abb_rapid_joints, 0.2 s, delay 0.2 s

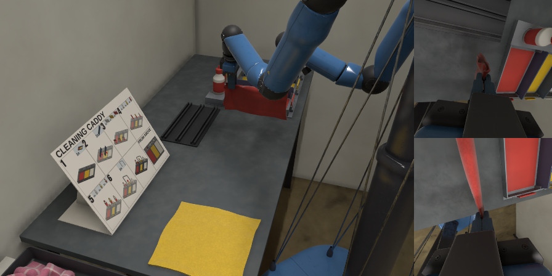R joints -34 9 102 -11 -109 -10, 445 -20 1004, 14 -13 -98, 63 -75 19, 5. L joints -9 22 84 7 -97 50, 593 108 1007, 14 -14 -98, 63 -75 20, 7. Torso joints 831. Base. Camera -582 918 1708, 71 -42 -56, -51 -86 0
T_ROB_R: MoveAbsJ [-34.1,9.1,102.1,-11.5,-108.5,-9.8], vmax, fine, tool0;
T_ROB_R: g_MoveTo 5.0;
T_ROB_L: MoveAbsJ [-8.9,22.3,83.9,6.9,-96.7,50.4], vmax, fine, tool0;
T_ROB_L: g_MoveTo 7.1;
Set_torso [831.3];
Set_base [0.0,0.0,0.0];

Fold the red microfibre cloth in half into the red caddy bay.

T_ROB_R: MoveAbsJ [-34.3,9.3,102.5,-13.5,-108.8,-10.4], vmax, fine, tool0;
T_ROB_R: g_MoveTo 0.0;
T_ROB_L: MoveAbsJ [-8.8,22.6,84.3,8.0,-96.3,50.5], vmax, fine, tool0;
T_ROB_L: g_MoveTo 5.0;
Set_base [0.0,-0.1,0.0];
